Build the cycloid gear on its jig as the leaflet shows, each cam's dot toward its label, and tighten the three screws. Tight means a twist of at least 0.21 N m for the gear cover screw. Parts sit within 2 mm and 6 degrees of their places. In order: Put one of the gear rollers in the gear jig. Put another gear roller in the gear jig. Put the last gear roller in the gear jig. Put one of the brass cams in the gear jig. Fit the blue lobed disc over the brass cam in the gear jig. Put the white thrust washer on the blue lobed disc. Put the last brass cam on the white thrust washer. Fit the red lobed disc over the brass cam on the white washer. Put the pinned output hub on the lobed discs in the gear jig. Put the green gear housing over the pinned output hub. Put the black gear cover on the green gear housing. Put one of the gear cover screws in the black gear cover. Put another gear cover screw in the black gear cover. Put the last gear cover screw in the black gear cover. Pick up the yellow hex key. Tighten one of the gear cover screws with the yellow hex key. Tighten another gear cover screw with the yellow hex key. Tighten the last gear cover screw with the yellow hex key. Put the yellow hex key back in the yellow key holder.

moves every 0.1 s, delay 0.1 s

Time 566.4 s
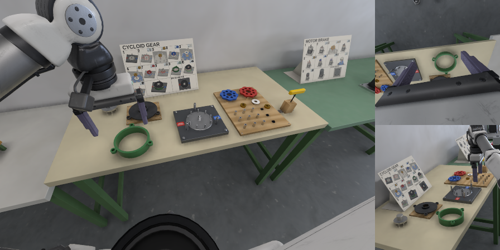C546 R459571317500600500406500465110e411548249

hold
B501498499
B505493498
B510486496
B516479494
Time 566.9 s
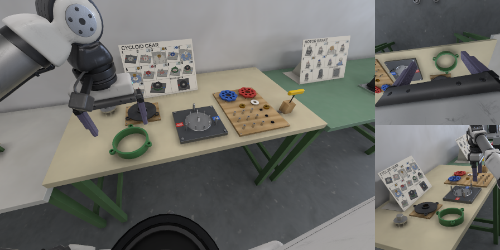C546 R459571317500600501406501465110e411548248

B520472492
B524467490
B526463489
B528461488
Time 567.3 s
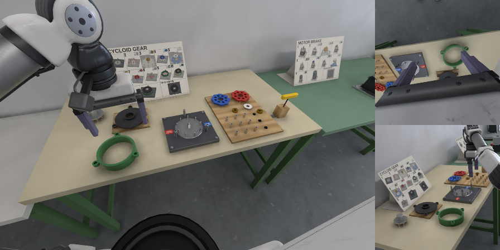C546 R459571317500600501406500465110e409548246

B529459488
B530459488
B529460489
B527463489
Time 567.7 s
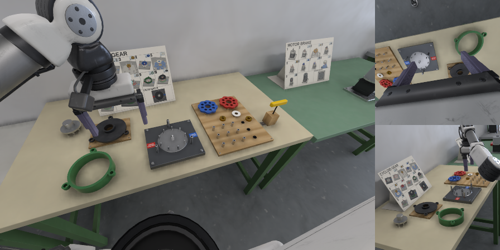C546 R459571317500600500406500465110e409548246

B524466490
B521471491
B517477493
B512484495
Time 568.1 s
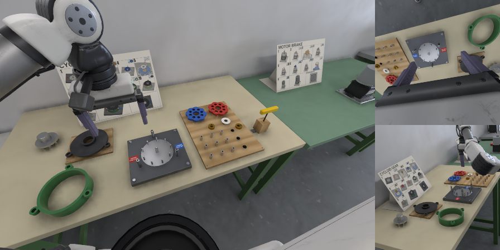C546 R459571317500600500406500465110e410548247

B507490497
hold
hold
hold
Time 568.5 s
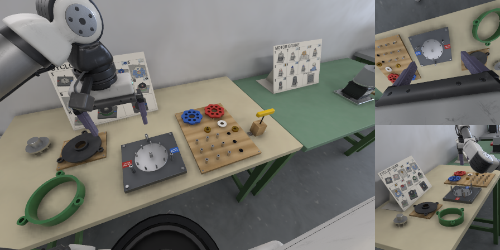C546 R459571317500600500406500465110e411548249

hold
hold
hold
hold
R507506505500500500494e504490500
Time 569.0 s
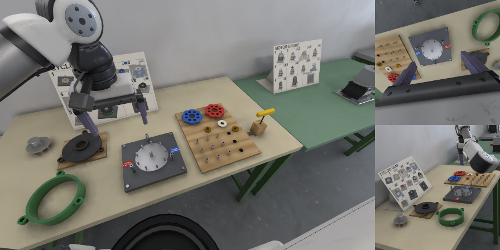C546 R459571317500600500406500465110e411548249

R515513510500500500483e507483503
R523520516e507486515
R529525520500500500473e506492527
R532528523
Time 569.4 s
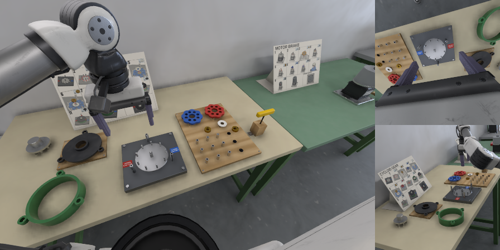C546 R465576321500600500406500465094e413543251

R533529523500500500488
R534529523
R534529523501500500489e507514546
R534528524e508519548
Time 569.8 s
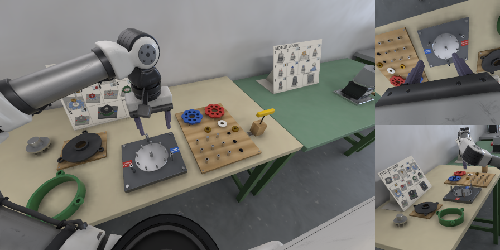C546 R479588331500600499406499465070e416542267

R534529524500500499489e512513544
R534529523
R533529523501500500488
R533528524
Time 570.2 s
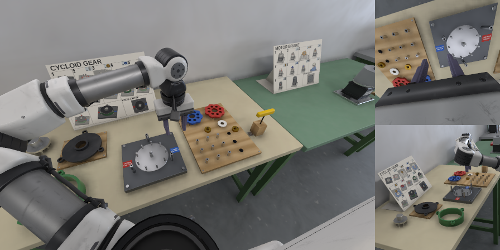C546 R494601340500600499406500465048e421547286

R533529523501500500492
R530531521
R525531518
R517527512
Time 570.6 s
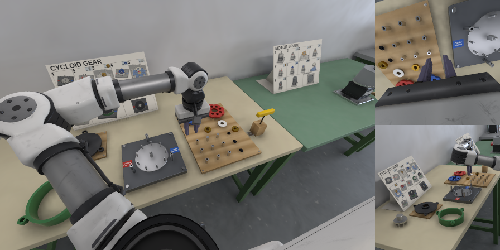C546 R507613350499600500406499465028e431551302

R509521507
R503512503
R500504501500500499503
hold
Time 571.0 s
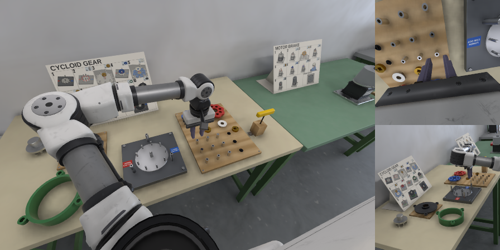C546 R512623354499600500406499465028e434555308

hold
R500500500500500500495
hold
hold
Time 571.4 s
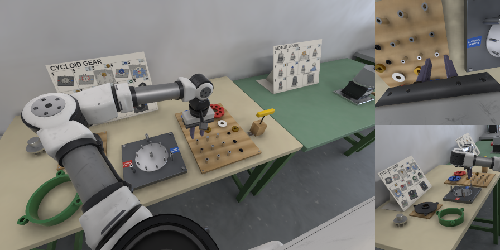C546 R512623354500600500406500465031e434556308

R501507498500500500505
R502515496
R502519497
R501518499
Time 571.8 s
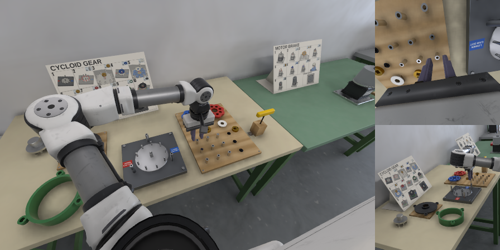C546 R512627353500600500406500465026e434557308

R500511500
hold
hold
R500500499500500500474
hold
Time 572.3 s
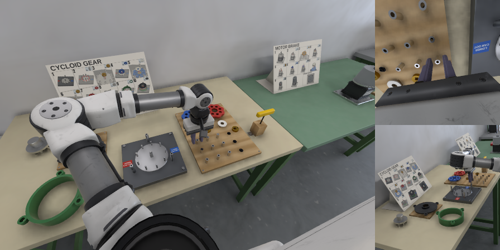C546 R513631352500600500406500465026e434559309

R500500500
hold
hold
hold
